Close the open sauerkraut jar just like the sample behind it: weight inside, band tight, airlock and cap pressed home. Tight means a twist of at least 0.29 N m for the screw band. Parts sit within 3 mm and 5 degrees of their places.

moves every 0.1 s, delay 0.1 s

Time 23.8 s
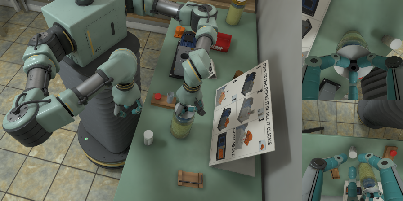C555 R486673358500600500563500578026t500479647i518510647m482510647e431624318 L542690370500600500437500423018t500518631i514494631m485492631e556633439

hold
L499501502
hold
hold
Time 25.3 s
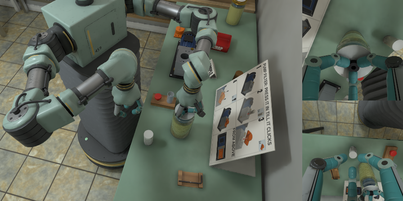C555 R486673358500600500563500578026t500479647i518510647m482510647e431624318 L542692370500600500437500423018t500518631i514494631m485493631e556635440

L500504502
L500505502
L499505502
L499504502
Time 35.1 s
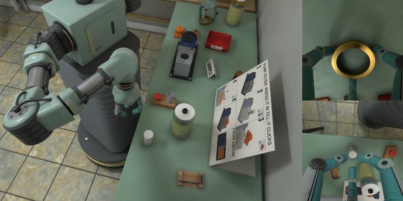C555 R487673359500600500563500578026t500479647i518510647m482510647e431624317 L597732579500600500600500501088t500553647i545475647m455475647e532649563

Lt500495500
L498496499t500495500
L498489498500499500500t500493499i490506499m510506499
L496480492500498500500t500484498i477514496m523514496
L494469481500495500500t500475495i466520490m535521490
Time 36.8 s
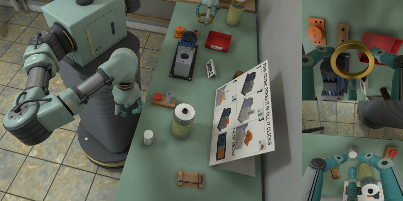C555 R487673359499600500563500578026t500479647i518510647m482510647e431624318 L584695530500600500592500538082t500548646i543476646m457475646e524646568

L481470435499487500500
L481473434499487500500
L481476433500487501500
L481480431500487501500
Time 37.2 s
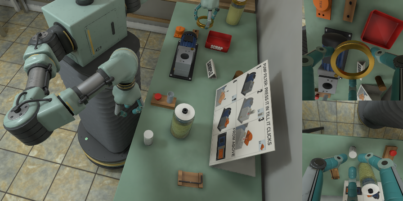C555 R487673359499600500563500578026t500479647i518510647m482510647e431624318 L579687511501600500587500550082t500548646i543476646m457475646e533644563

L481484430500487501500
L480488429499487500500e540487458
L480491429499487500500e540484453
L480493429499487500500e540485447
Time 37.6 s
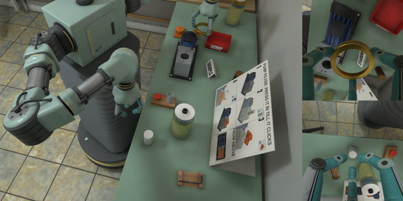C555 R487673359499600500563500578026t500479647i518510647m482510647e431624318 L574682489500600500579500562082t500548646i543476646m457475646e546641551

L480495428499487500500i466517490m534518490
L479496428499487500500
L479497427499487500500
L479498428500487500500
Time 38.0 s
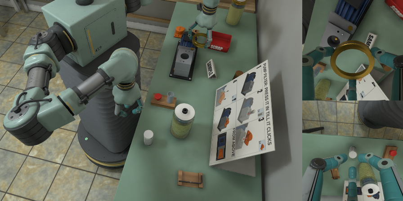C555 R487673359500600500563500578026t500479647i518510647m482510647e431624318 L567680463500600500568500573082t500548646i543476646m457475646e558636534

L480498428500487500500
L480498428500487500500
L480498428499487500500
L480498428499487500500i465516490
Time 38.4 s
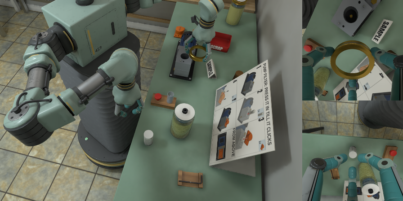C555 R487673359499600500563500578026t500479647i518510647m482510647e431624318 L562680443500600500558499581082t500548646i543476646m457475646e567635511

L480498429499487500500
L480497429499487500500
L479498430499487500500
L480497429499487500500
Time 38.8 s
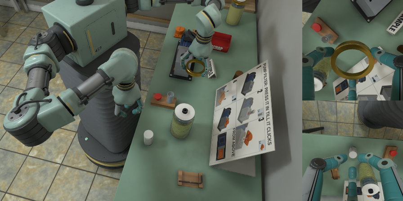C555 R487673358500600500563500578026t500479647i518510647m482510647e431624318 L555680417500600500544500590082t500548646i542475646m457475647e570636487

L480498429499487500500
L481498429499487500500
L481500430499487500500
L481501431499488499500
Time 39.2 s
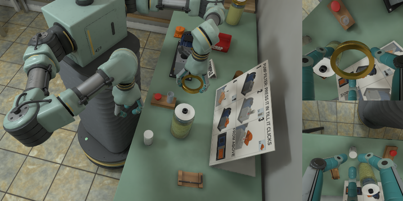C555 R487673358500600500563500578026t500479647i518510647m482510647e431624318 L549679394500600500531500595082t500548646i542475646m457475647e567635464

L482504435499488499500
L484507445500490499500
L487510459499493500500
L492512476499496500500
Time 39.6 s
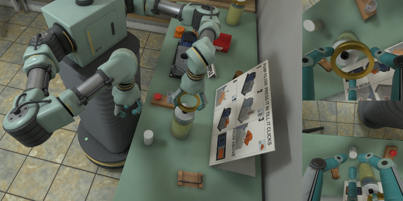C555 R487673358500600500563500578026t500479647i518510647m482510647e431624318 L543681374500600500518500598082t500548646i542475646m457475647e558635443

L496511489
hold
L500503501
hold
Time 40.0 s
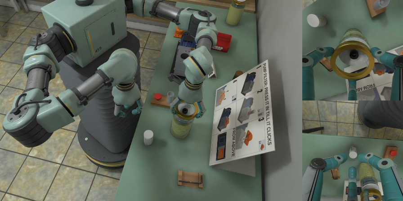C555 R487673358500600500563500578026t500479647i518510647m482510647e431624318 L542685369500600500516500599082t500548646i542475646m457475647e555638437

Li465516490m535518489
hold
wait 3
L500499504
L501499504
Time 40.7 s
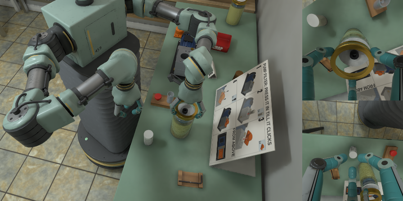C555 R487673358500600500563500578026t500479647i518510647m482510647e431624318 L542685369500600499516501599082t500548646i542475646m457474647e555638437

L501499504
hold
hold
hold
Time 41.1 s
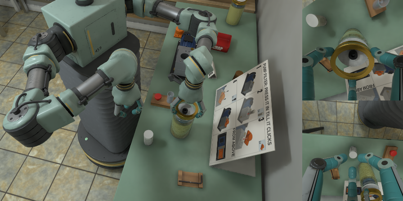C555 R487673358500600500563500578026t500479647i518510647m482510647e431624318 L542685370500600499516501599082t500548646i542475646m457474647e555638438

L498503504
L496507506
L496510506
L497510504
L499507502
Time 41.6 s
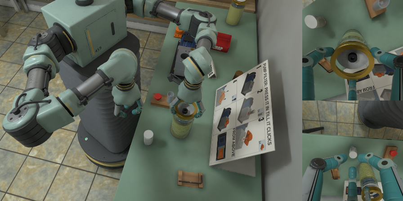C555 R487673358500600500563500578026t500479647i518510647m482510647e431624318 L542686370500600499516500599082t500548646i542475646m457474647e556640439

hold
hold
hold
hold
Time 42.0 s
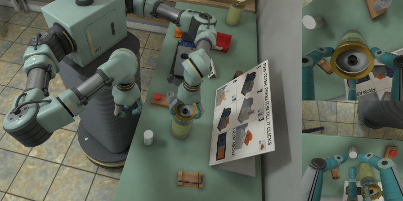C555 R487673358500600500563500578026t500479647i518510647m482510647e431624318 L541689371500600499516501599082t500548646i542475646m457474647e556641439

L499500502t500476495i465515489m535517489
L499502502
L499505502
L500507502
L500507502
L500507502
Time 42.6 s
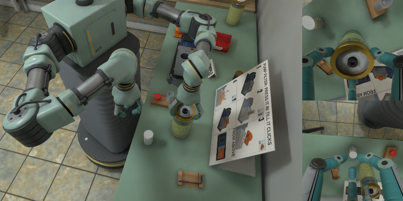C555 R487673358500600500563500578026t500479647i518510647m482510647e431624318 L541691371500600500516500599082t500547646i542474646m456474646e556642439

hold
hold
hold
L500503502500515500500
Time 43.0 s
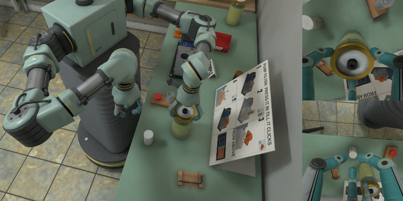C555 R487673358500600500563500578026t500479647i518510647m482510647e431624318 L541692371500600499516501599082t500547646i542474646m456474646e556644439

L501505502500532500500
L501505502500553500500
L502505501501568500500
L502505501501577500500
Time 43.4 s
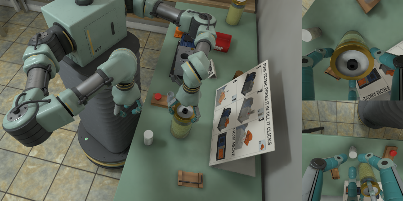C555 R486673358500600500563500578026t500479647i518510647m482510647e431624318 L542692371500600499549501587082t500547646i541473646m456474646e557642440

L502505501501580500500t500477495i466517490m537516489
L501505500500581500500
L501504500500582500500
L501505500500582500500
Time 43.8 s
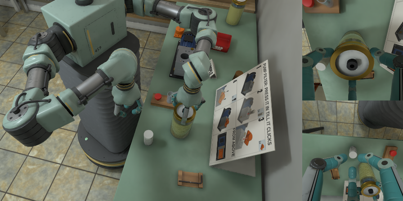C555 R487673358500600500563500578026t500479647i518510647m482510647e431624318 L542693371500600500598500519082t500547646i541474646m456474646e556637440

L501504500500582500500
L500505500501582500500
L500505500500582500500e497495496
L499505500500582500500
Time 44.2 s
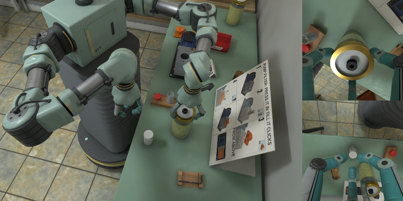C555 R486673358500600500563500578026t500479647i518510647m482510647e431624318 L542693370500600500576501436082t500547646i542474646m456474646e556632439

L499505501500582500500
L499505501500582500500
L498505501500582500500
L498505502500582500500
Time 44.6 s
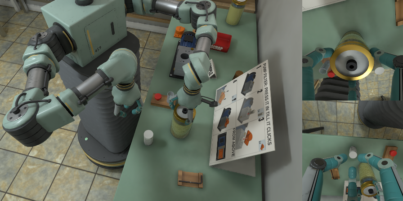C555 R486673358500600500563500578026t500479647i518510647m482510647e431624318 L542693370500600500498500400082t500547646i541474646m456474646e555629439

L498505502500582500500
L499505502500582500500
L499505502500582500500
L499505503500582500500t499478495i466517490m537516489
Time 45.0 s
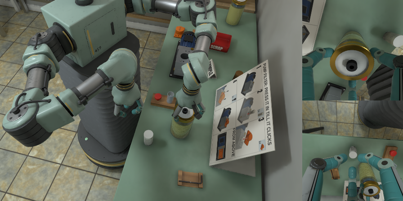C555 R486673358500600500563500578026t500479647i518510647m482510647e431624318 L541693370500600500421501439082t500547646i541474646m456474646e554625439

L499505503500582500500
L500505503500582500500
L500505503500580500500t499484497i474513494m528513494
L500505503500573500500t500494499i491505499m510504499
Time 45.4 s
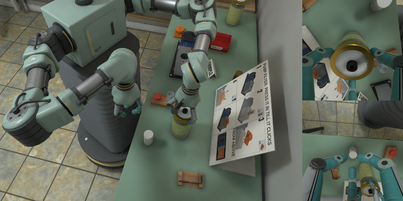C555 R486673358500600500563500578026t500479647i518510647m482510647e431624318 L541693370501600500403501523082t500547646i541474646m456474646e553623439

L501504503501561500500t500501500i501500500m500499500
L500503502501541500500t500502500i502499500m499499500
L500502502t500503500i502498500m498498500
L500498502500509500500t500503500i503498500m497498500
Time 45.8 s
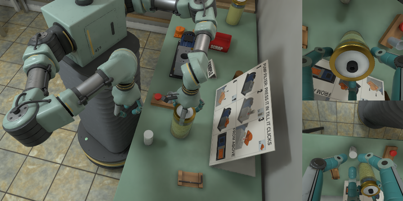C555 R487673358500600500563500578026t500479647i518510647m482510647e431624318 L541694370501600500435500576087t500550646i544473646m454473646e553621439

L499496502t500513500i510495500m489494500
L499494502499498500500t500514500m490495500
L499494502499492500500t500510500i508497500m495498500
L500491502500477500500i504500500e500503499
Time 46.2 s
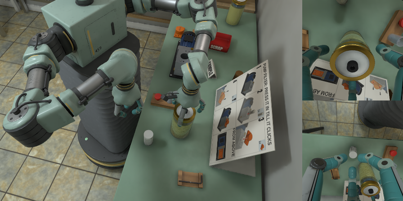C555 R487673358500600500563500578026t500479647i518510647m482510647e431624318 L541694370500600500437500578109t500562646i552468646m445468646e553621439

L501488501500461500500
L502486501500443500500
L501485501500431500500t500492500i495503500m505503500
L501487502500423500500t500485500i489506500m511507500
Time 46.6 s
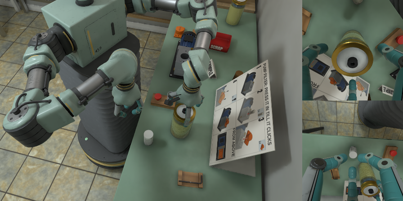C555 R487673358500600500563500578026t500479647i518510647m482510647e431624318 L542690370501600500410500544110t500563646i555469646m446468646e553621439

L500491502500420500500t500487500i489506500m511507500
L500495502500418499500i489506500m511507500
L500497501500418499500i490506500m510505500
L500498501500418500500t500498500i495503500m505502500
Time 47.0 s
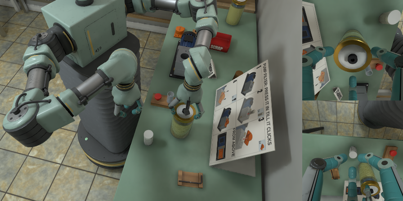C555 R487673358500600500563500578026t500479647i518510647m482510647e431624318 L542688370501600501409501459082t500550646i542475646m458476646e553620439

L500499502499418500500t500497500i496502500m504502500
L499499502499419500500t500496500i498501500e503512499
L499499503500419500500t500495500
L499499502500419500500t500495500
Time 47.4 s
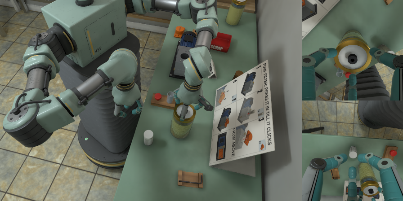C555 R487673358500600500563500578026t500479647i518510647m482510647e431624318 L542688370500600501475501403073t500546646i538478646m462478646e554622440

L500499502500419500500t500498500i496502500m504502500
L499499501500425500500t500494499i490506498m510506498
L499499502500435500500t500498500i498501500m502501500
L499498501500456500500t500500501i502499501m498499501
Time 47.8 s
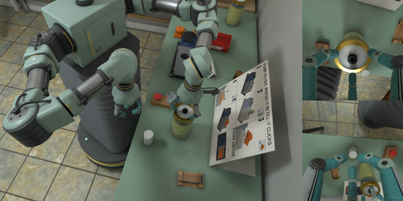C555 R487673358500600500563500578026t500479647i518510647m482510647e431624318 L542688370499600500557501418061t500541646i532481646m468481645e554625440

L500499502500476499500t500502501i505497501
hold
hold
hold
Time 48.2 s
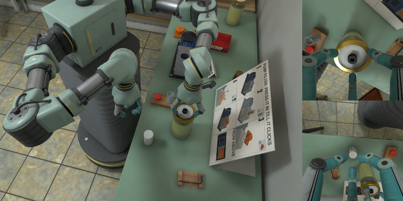C555 R487673358500600500563500578026t500479647i518510647m482510647e431624318 L542688370500600500578500438067t500542647i536479647m464479647e555627440

hold
L499502501
L499505501500503500500
L499508501500515500500
L499508502500532500500
L499506502500552500500
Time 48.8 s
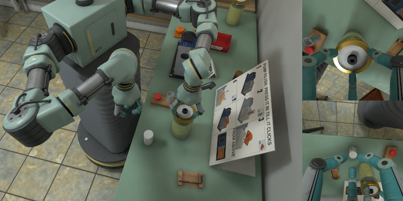C555 R487673358500600500563500578026t500479647i518510647m482510647e431624318 L542689370500600501578500437067t500542647i536479646m464479647e555627439

L500506502500567500500m499498500e499500498
L500506502500576500500e499499499
L501506502500580500500i500500501m499497501e499500498
L500506502500582500500m499497501e498496499
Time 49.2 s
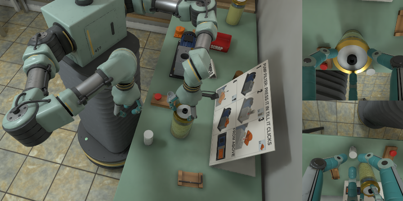C555 R486673358500600500563500578026t500479647i518510647m482510647e431624318 L541689370500600500534501406067t500542647i536479646m464481646e554626439

L500506502500582500500e498497499
L500508502500582500500
L501509502500582501500m499497501
L501510502500582501500m499497502
